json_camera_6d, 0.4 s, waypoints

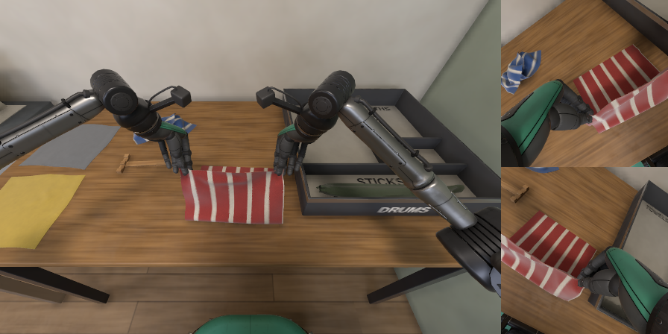R 71 7 494, -20 88 43, -5 -45 89, 0, tips 15 47 124, 20 56 127, 3 49 126, -13 47 122, -28 49 110. L -161 3 499, 18 89 43, -10 45 -89, 0, tips 14 -41 126, 23 -50 126, 4 -50 127, -13 -46 122, -28 -49 109. Base. Head 0 43. Camera 535, 0 -67 -74
{"right": {"position": [0.071, 0.007, 0.494], "rotation": [-0.979, -0.151, -0.134, -0.053, -0.449, 0.892], "gripper": 0.000, "thumb": [0.015, 0.047, 0.124], "index": [0.020, 0.056, 0.127], "middle": [0.003, 0.049, 0.126], "ring": [-0.013, 0.047, 0.122], "little": [-0.028, 0.049, 0.110]}, "left": {"position": [-0.161, 0.003, 0.499], "rotation": [0.979, -0.117, -0.166, -0.097, 0.449, -0.888], "gripper": 0.000, "thumb": [0.014, -0.041, 0.126], "index": [0.023, -0.050, 0.126], "middle": [0.004, -0.050, 0.127], "ring": [-0.013, -0.046, 0.122], "little": [-0.028, -0.049, 0.109]}, "base": [0.000, 0.000, 0.000], "head": [-0.001, 0.749]}

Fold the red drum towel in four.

{"right": {"position": [0.072, -0.002, 0.538], "rotation": [-0.983, -0.144, -0.117, -0.055, -0.373, 0.926], "gripper": 0.000, "thumb": [0.018, 0.070, 0.114], "index": [0.019, 0.039, 0.120], "middle": [0.005, 0.041, 0.122], "ring": [-0.013, 0.047, 0.122], "little": [-0.027, 0.050, 0.110]}, "left": {"position": [-0.160, -0.008, 0.542], "rotation": [0.983, -0.101, -0.152, -0.104, 0.376, -0.921], "gripper": 0.000, "thumb": [0.018, -0.068, 0.115], "index": [0.020, -0.036, 0.120], "middle": [0.005, -0.041, 0.123], "ring": [-0.013, -0.047, 0.122], "little": [-0.028, -0.049, 0.109]}, "base": [0.000, 0.000, 0.000], "head": [-0.001, 0.749]}
